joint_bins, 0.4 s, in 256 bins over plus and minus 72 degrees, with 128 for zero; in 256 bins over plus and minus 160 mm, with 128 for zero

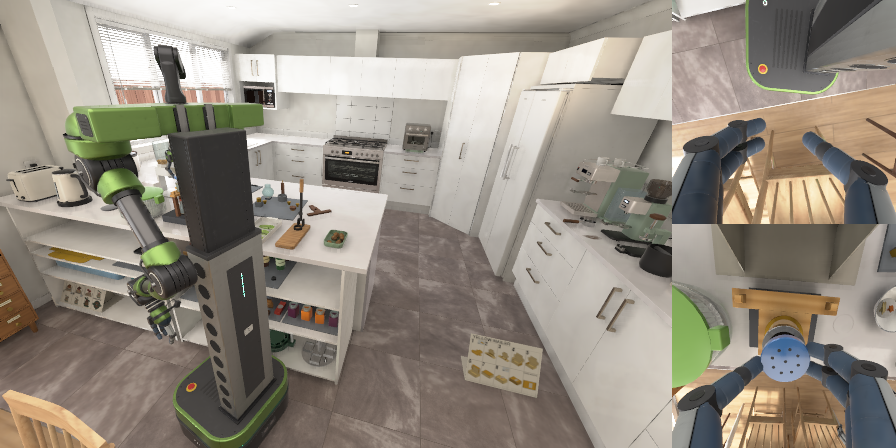R joints 14 43 93 24 -103 152, 674 -324 1174, -1 -1 -100, -90 -44 2, 42, tips 0 -29 144, 12 31 147, -12 29 146. L joints -5 -51 116 3 -105 5, 37 219 762, 0 0 -100, -100 0 0, 40, tips 0 29 145, 12 -28 146, -12 -28 146. Torso joints 688. Base. Camera -915 584 1675, 44 -78 -44, -86 -51 4

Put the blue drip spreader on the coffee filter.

128 127 127 126 129 126 56 128 128 128 128 128 128 128 128 128 128 128 128 128 128 128 81 128 128 128 128 128 128 128 128 128 128 128 128 128
